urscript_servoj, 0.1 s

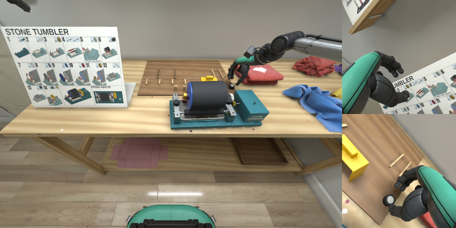R joints 119 54 -110 76 95 -46 8, 692 -311 56, 1 1 -100, 97 25 1, 38, tips 15 20 124, 23 73 125, 6 73 125, -10 40 66, -22 39 60. L joints 145 76 -94 114 64 -73 49, 574 336 353, 48 9 -87, -86 -15 -49, 38, tips 15 -20 125, 24 -73 125, 6 -73 125, -10 -40 66, -21 -39 59. Torso joints 142. Base. Head 0 34. Camera 201 0 374, 65 0 -76, 0 -100 0
servoj([2.0687, 0.9368, -1.9132, 1.3264, 1.6602, -0.8049, 0.1412]) # right
rq_move(154) # right
set_thumb([0.015, 0.020, 0.124]) # right
set_index([0.023, 0.073, 0.125]) # right
set_middle([0.006, 0.073, 0.125]) # right
set_ring([-0.010, 0.040, 0.066]) # right
set_little([-0.022, 0.039, 0.060]) # right
servoj([2.5391, 1.3194, -1.6423, 1.9903, 1.1133, -1.2762, 0.8540]) # left
rq_move(154) # left
set_thumb([0.015, -0.020, 0.125]) # left
set_index([0.024, -0.073, 0.125]) # left
set_middle([0.006, -0.073, 0.125]) # left
set_ring([-0.010, -0.040, 0.066]) # left
set_little([-0.021, -0.039, 0.059]) # left
set_torso([0.142])
set_base([0.000, 0.000, 0.0000])
set_head([0.0015, 0.5997])

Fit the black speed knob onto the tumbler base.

servoj([2.0307, 0.9346, -1.9135, 1.3222, 1.6492, -0.7696, 0.1387]) # right
rq_move(153) # right
set_ring([-0.010, 0.041, 0.066]) # right
set_little([-0.021, 0.039, 0.060]) # right
set_middle([0.006, -0.074, 0.125]) # left
set_base([0.000, 0.000, -0.0002])
